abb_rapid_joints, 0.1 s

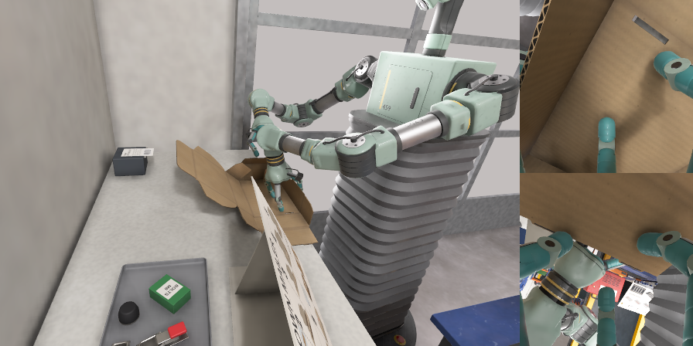R joints 19 46 -9 107 -120 107 3, 429 -238 140, 8 74 -67, -99 14 3, 64, tips 0 -41 146, 33 19 146, -35 20 147. L joints 65 -6 -86 65 -138 114 87, 418 -92 25, -29 4 -96, 56 82 -14, 87, tips 0 53 147, 49 -28 146, -39 -22 146. Torso joints 466. Base. Camera 861 666 549, -37 -82 -44, -92 37 8
T_ROB_R: MoveAbsJ [19.0,46.0,-8.9,106.8,-120.4,106.6,2.7], vmax, fine, tool0;
T_ROB_R: g_MoveTo 64.0;
T_ROB_R: Set_thumb [0.0,-40.9,146.5];
T_ROB_R: Set_index [33.3,19.3,146.2];
T_ROB_R: Set_middle [-35.1,20.4,147.0];
T_ROB_L: MoveAbsJ [64.7,-5.6,-85.9,64.6,-137.9,113.7,87.2], vmax, fine, tool0;
T_ROB_L: g_MoveTo 86.7;
T_ROB_L: Set_thumb [0.0,53.2,146.5];
T_ROB_L: Set_index [48.7,-27.8,146.0];
T_ROB_L: Set_middle [-39.0,-22.0,145.9];
Set_torso [465.6];
Set_base [0.0,0.0,0.0];

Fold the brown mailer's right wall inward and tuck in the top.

T_ROB_R: MoveAbsJ [19.4,45.0,-7.7,100.1,-122.2,109.4,15.2], vmax, fine, tool0;
T_ROB_R: g_MoveTo 62.9;
T_ROB_R: Set_thumb [0.0,-40.7,146.5];
T_ROB_R: Set_index [32.7,18.4,146.1];
T_ROB_R: Set_middle [-35.7,20.8,147.0];
T_ROB_L: MoveAbsJ [63.9,-5.8,-85.6,62.8,-137.1,113.2,85.6], vmax, fine, tool0;
T_ROB_L: g_MoveTo 87.9;
T_ROB_L: Set_thumb [0.0,52.6,147.1];
T_ROB_L: Set_index [46.8,-26.7,146.2];
T_ROB_L: Set_middle [-42.7,-24.9,146.6];
Set_torso [464.6];
